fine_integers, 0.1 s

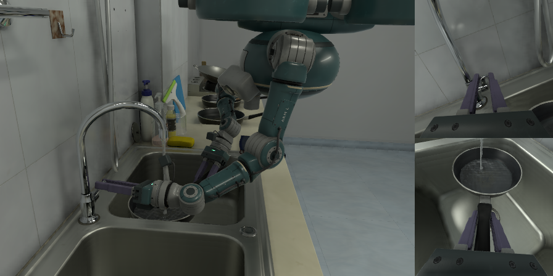R 253 101 818, 39 58 -72, 83 -56 0, 28. L 467 318 929, 99 -13 3, -12 -96 -26, 21. Camera 152 1007 1318, 8 -94 -34, -100 -9 2
25296,10077,81769,-23163,-12352,-9377,2766,46687,31777,92937,-20846,4238,-21833,2120

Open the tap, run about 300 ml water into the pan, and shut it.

25275,10118,81936,-23006,-12267,-9588,92,46553,31799,92830,-20933,4258,-21790,0
